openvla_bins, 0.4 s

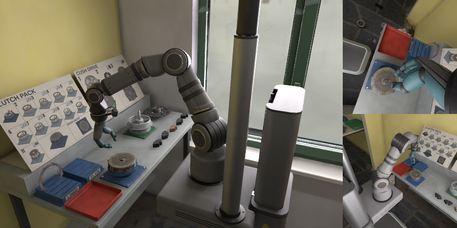R -236 112 1095, 51 54 67, -64 76 -13, 17, tips 13 24 104, 20 54 105, 5 55 105. Base. Camera 744, -2 -91 -42

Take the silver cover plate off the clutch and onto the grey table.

96 159 124 129 118 111 56 128 128 128 128 128 128 128 128 128 128 128 128
